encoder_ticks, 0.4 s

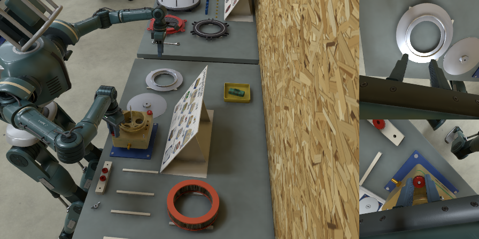R joints 88 35 -94 122 -94 86 31, 350 -90 934, 0 0 -100, -83 55 0, 24. L joints 58 70 -46 80 87 -100 8, 456 472 973, 0 -18 -98, 2 -98 18, 43. Torso joints 400. Base. Camera 769 -1126 2019, -10 72 -68, 99 12 -1
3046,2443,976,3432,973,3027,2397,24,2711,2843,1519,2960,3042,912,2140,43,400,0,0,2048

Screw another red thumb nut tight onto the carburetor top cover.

3022,2443,993,3433,956,3041,2946,0,2706,2843,1518,2960,3042,918,2140,43,404,0,0,2048
